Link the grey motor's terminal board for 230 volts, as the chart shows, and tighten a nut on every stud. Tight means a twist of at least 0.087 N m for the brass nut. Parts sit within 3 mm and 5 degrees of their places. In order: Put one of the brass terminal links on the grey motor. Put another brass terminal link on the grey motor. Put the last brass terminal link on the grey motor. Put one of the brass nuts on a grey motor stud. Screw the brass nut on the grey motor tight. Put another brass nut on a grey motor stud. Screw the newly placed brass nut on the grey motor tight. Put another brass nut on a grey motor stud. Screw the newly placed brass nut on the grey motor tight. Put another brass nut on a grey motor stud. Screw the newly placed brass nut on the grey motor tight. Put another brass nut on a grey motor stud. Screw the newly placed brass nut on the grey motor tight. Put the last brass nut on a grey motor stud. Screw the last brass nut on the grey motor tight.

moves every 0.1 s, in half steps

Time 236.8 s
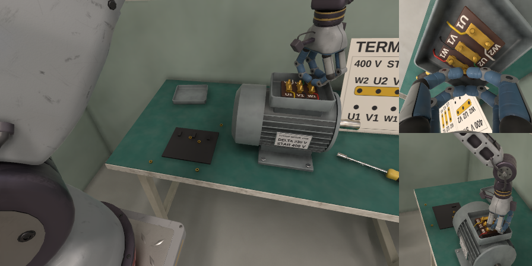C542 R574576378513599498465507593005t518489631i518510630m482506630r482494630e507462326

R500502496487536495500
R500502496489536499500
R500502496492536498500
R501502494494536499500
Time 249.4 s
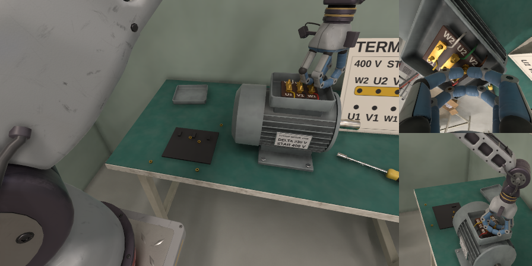C542 R572576372492598481586516548005t518490631i518511631m482506630r482494630e514470329

R497502496500518500500
R499502497500508500500
hold
hold
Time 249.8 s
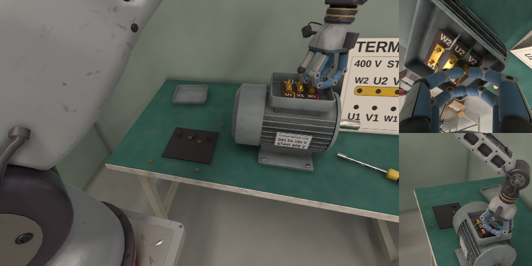C542 R572576372491598482590516540005t518490631i518511631m482506630r482494630e514470329

R500500500500500500500
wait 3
Rt500502498i500496499m500498499r500502499
Rt500501500i500499500m500499500r500501500
Rt500499500i500501500m500501500r500499500
hold
Rt500498500i500502500m500501500r500499500
Rt500498500i500502500m500501500r500499500
Rt500496500i500504500m500504500r500496500
Rm500506500r500494500
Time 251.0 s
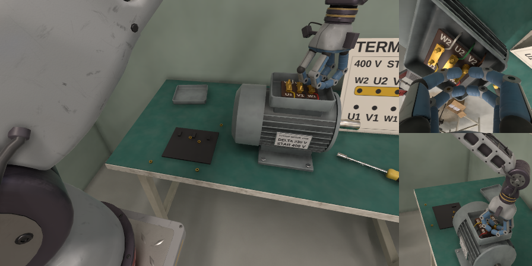C542 R572576372491598482590516540011t518486631i518514631m482510630r482491630e514470329

Rt500498500i500502500
hold
R500498500500498500500r500498501
R500496500500492500500
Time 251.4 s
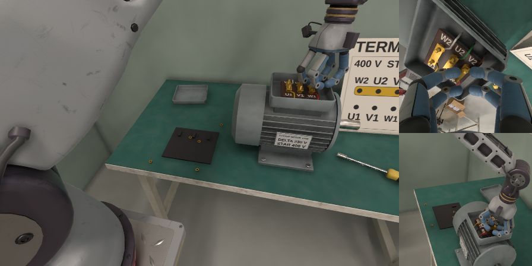C542 R572576372491598482590516541014t518485631i518515631m482514630r482486630e514470329

R502496501500480500500
R504498505500456500500
R505498507499434502500
R507498508499416502500
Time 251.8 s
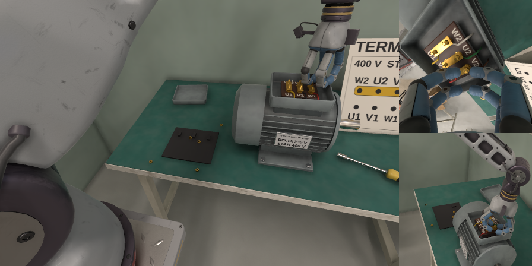C542 R573575373498598479568517571014t518485631i518515631m482514630r482486631e513469330

R508500511500408500500
R506500514500404500500
R503500515502402501500
R501500514506404501500
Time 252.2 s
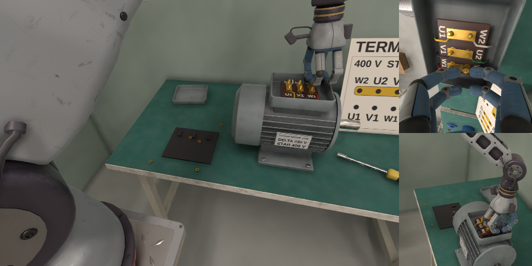C542 R574575376511598484504516599014t518485631i518515631m482514630r482486631e509466330

R497498514515406501500
R496498512522414505500
R498500508526424511500
R496502507524426515500
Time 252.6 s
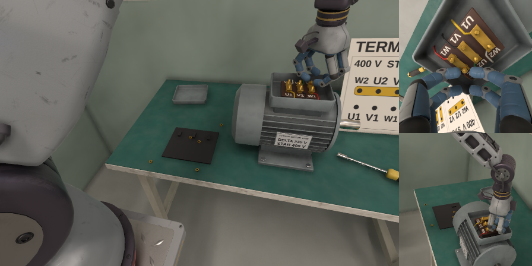C542 R574575379508599507446499584014t518485631i518515631m482514630r482486631e508461324

R494500506520422518500
R492500507517418516500
R492502507509412512500
R487500507503406506500
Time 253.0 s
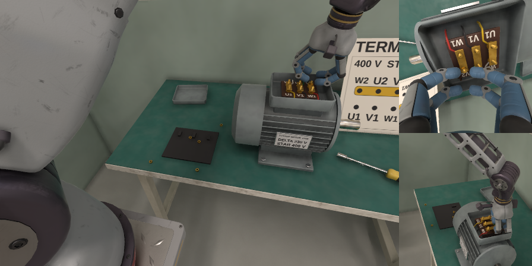C542 R571575381491598516408486536014t518485631i518515631m482514630r482486631e513463322

R486502504500402504500
R486500501501404503500
R487500500502414501500
R488500501500432500500
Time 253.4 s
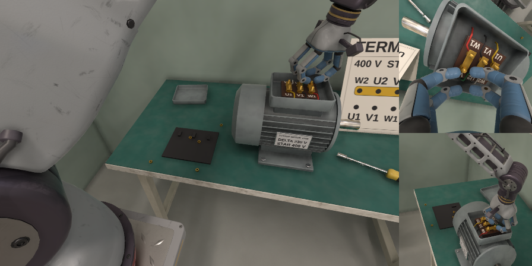C542 R568575381482598507406484471014t518485631i518515631m482514630r482486631e515467325

R493506501500458500500
R497508501500480500500
R498504499
hold
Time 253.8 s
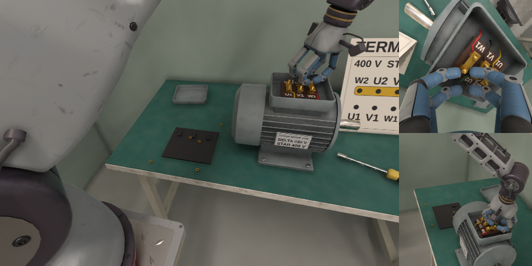C542 R567576381481598504411484458014t518485631i518515631m482514630r482486631e515469326

hold
R500500500
Rt500501500i500498499m500499500r500501499
Rt500505500i500495499m500496500r500505499
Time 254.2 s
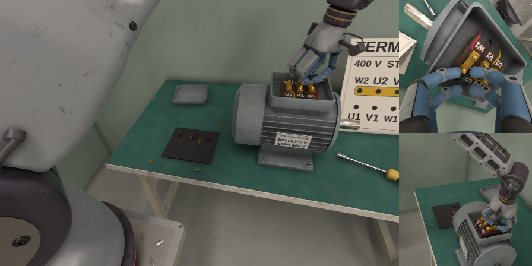C542 R567576381481598504410484458012t518486631i518514631m482514630r482486631e515469326

R503500499i500494500r500505500
Rt500499500i500495500m500495500r500505500
Ri500495500m500495500r500505500
Ri500500499r500505500
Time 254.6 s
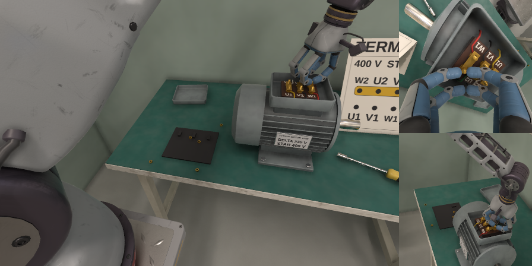C542 R567576381481598504410484458007t518486631i518510631m482508630r482492630e515469326

Ri500501500m500495500r500504500
Rt500503499i500497498m500498499r500502499
Rt500505498i500493497m500496497r500504497
hold
Rt500503499i500493497m500495497r500505497
Rm500496498
Rt500503499
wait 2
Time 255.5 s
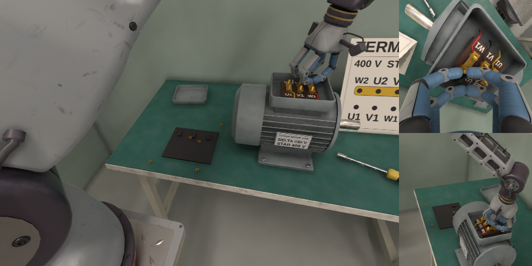C542 R567576381481598504410484458005t518488630i518509630m482506630r482494630e515469326

R502502501500502500500
R502502501500512500500
R504502502500522500500
R505500503500530500500
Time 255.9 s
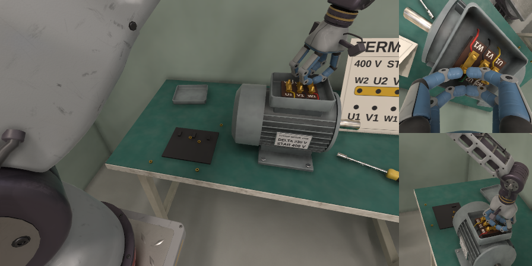C542 R568576381481598505407484466005t518489630i518509630m482506630r482494630e515469326

R505500503500534500500
R506500501500536500500
R506502501500536500500
R507502499500536500500
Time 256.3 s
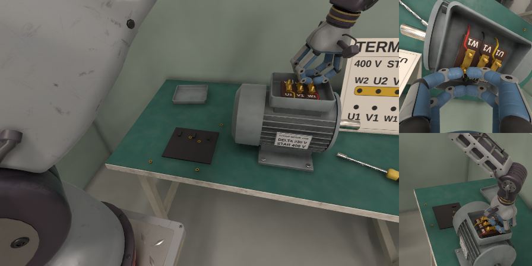C542 R569576381484598510402484491005t518489630i518509631m482506630r482494630e515467325

R507502499500538500500
R507502499500538500500
R505502498500536500500
R505502498501536498500
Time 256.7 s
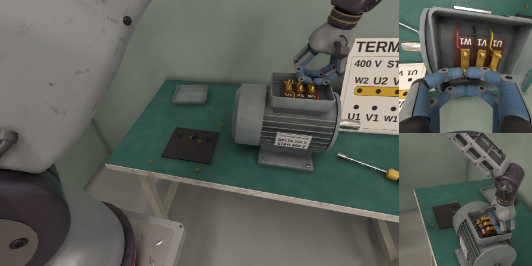C542 R570576382487598514403484519005t518489630i518509631m482506630r482494630e515466323

R505502498501536498500
R505502498500536500500
R505502498500536500500
R505502496499536497500
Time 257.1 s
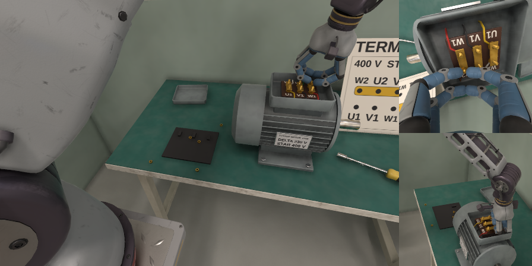C542 R572576381491598517412485544005t518489630i518509631m482506630r482494630e514464322

R505502496497538496500
R505502496497536496500
R505502496497536494500
R503502495493536492500
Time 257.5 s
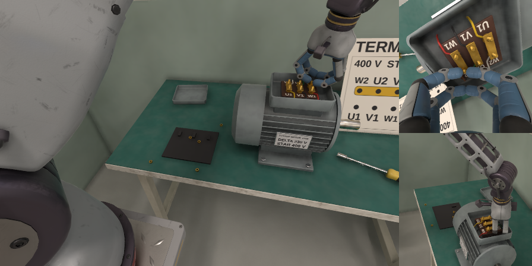C542 R573576380499599516427489567005t518489630i518509631m482506630r482494630e511462322

R503502495491534491500
R503502495490534490500
R503502495487534491500
R500502496486534492500
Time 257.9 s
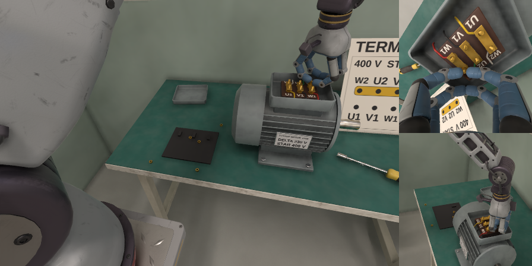C542 R574576379509599507446499584005t518489630i518510631m482506630r482494630e509461324

R500502496486534492500
R501502494488534493500
R501502494487534495500
R501502494487534495500
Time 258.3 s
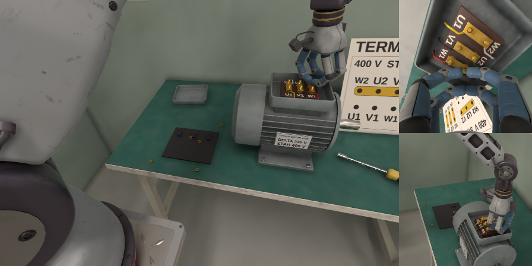C542 R574576378514599495470509595005t518489630i518509630m482506630r482494630e508463327

R501502494488536496500
R499502493490536497500
R499502493494536499500
R499502493496536500500
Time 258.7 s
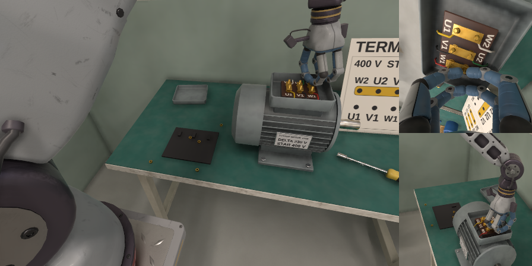C542 R575576377513598485496516599005t518489630i518509630m482506630r482494630e508465330

R499502493497536501500
R498502492498536499500
R498502492500536500500
R498502492500536500500
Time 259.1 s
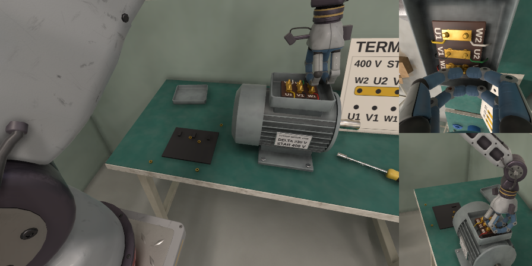C542 R574576376509598481523516596005t518489630i518509630m482506630r482494630e510467331

R498502492500536500500
R498504492499536502500
R498504492499536502500
R496504491498536499500
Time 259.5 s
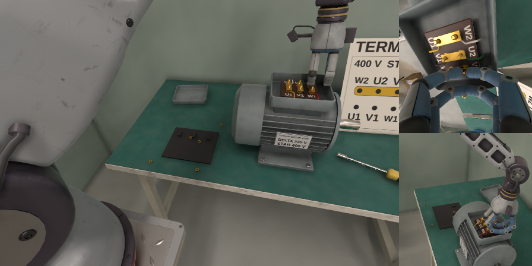C542 R574576375503598480548516586005t518489630i518509630m482506630r482494630e512469331

R495502493498536499500
R495502493500536500500
R495502493500536500500
R493502492500536500500
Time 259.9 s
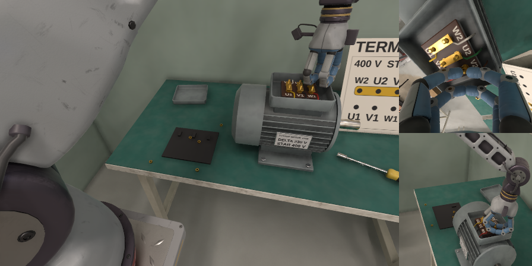C542 R573576373498598480570516570005t518489630i518509630m482506630r482494630e513470330

R493502492499536502500
R492502494499536502500
R494502494500534500500i500493498
R494502494500528500500
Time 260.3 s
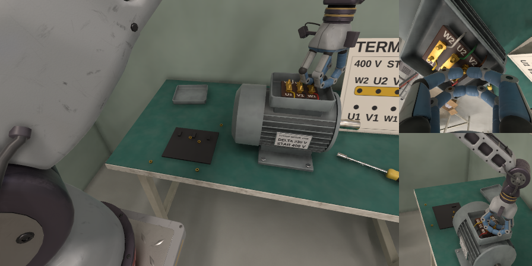C542 R572576373493598481586515548005t518489630i518510631m482506630r482494630e514470329

R496502495499520502500
R495502497499510502500
Rt500503498i500493497
R496502498
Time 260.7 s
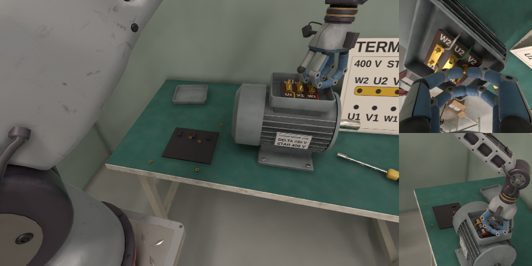C542 R572576372491598482591516539005t518489630i518510631m482506630r482494630e514470329

hold
R500500500500500500500
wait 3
Rt500502499i500495498m500497499r500503499
Rt500501500i500498500m500499500r500501500
Rt500499500i500501500m500501500r500499500
hold
Rt500498500i500502500
Rt500498500m500501500r500499500
Rt500496500i500504500m500503500r500497500
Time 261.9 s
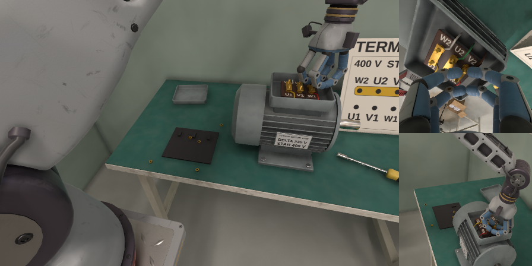C542 R572576372491598482591516539008t518487631i518511631m482508630r482493630e514470329

Rt500497500i500504500m500506500r500494500
Rt500499500r500494500
Rr500495500
R500500500500498500500t500501500m500502500
